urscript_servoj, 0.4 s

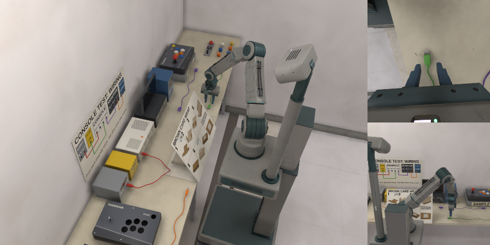R joints 75 45 35 110 -41 38 -106, 385 -361 51, 0 1 -100, 100 3 0, 35. Torso joints 595. Base. Camera 28 1195 1505, 22 -66 -72, -94 -33 1
servoj([1.3013, 0.7823, 0.6072, 1.9179, -0.7074, 0.6680, -1.8521])
rq_move(174)
set_torso([0.595])
set_base([0.000, 0.000, 0.0000])

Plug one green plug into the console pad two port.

servoj([1.2745, 0.8228, 0.5648, 1.9197, -0.7478, 0.6181, -1.8330])
rq_move(180)
set_base([0.000, 0.000, -0.0005])
